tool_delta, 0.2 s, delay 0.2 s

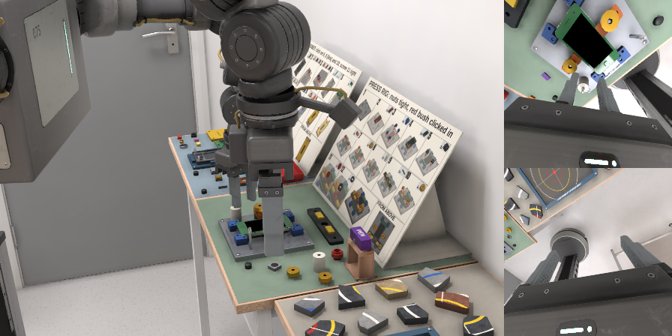R 8 357 694, 0 100 0, -2 0 -100, 110. L -47 620 1309, 0 100 0, -71 0 -70, 34. Base. Camera 699, -2 39 92, 100 5 0

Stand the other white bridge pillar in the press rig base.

R501501501500500500500 L596508501500500500500 B500500500
